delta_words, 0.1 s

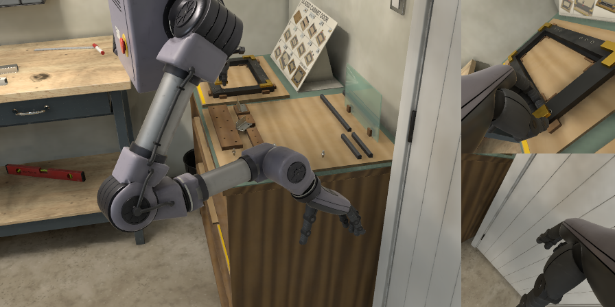R 184 750 915, 2 100 -10, 92 2 39, 96, tips 15 -12 123, 26 105 124, 5 106 125, -16 106 122, -40 102 103. L -56 759 1832, 1 100 0, 7 0 -100, 13, tips 15 -35 124, 22 -63 125, 5 -61 125, -12 -43 56, -28 -40 51. Base. Camera 843, -2 51 86, 100 4 0

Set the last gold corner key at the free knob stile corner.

R right 0 L left 2 down 15 away 18 ccw 6 close 12t502479492i499510496m500511495r500500500l500501501 B500500500
